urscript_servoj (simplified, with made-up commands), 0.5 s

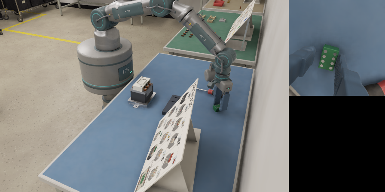R joints 2 66 61 0 52 -50, 748 -30 30, 1 0 -100, -75 67 -1, 42. Torso joints 270. Base. Camera 954 -1009 732, -45 69 -57, 84 54 -2
servoj([0.0415, 1.1542, 1.0571, -0.0037, 0.9146, -0.8801])
rq_move(137)
set_torso([0.270])
set_base([0.000, 0.000, 0.0000])

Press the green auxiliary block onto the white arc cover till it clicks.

servoj([0.0410, 1.1728, 1.0506, -0.0034, 0.9018, -0.8797])
set_base([0.000, 0.000, 0.0002])
